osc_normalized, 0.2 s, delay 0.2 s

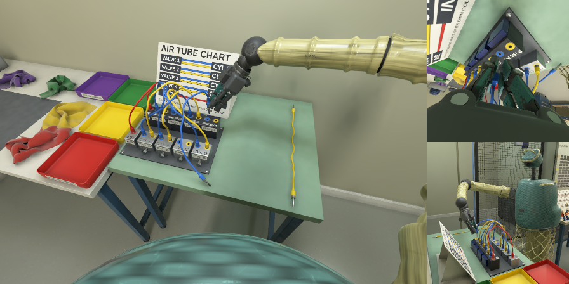R 734 7 972, -12 55 -82, -98 -20 0, 12. Camera 129 1 1447, 65 1 -76, 2 -100 0

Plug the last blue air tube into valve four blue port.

[-0.006, 0.002, -0.022, 0.000, 0.000, 0.000, 1.00]
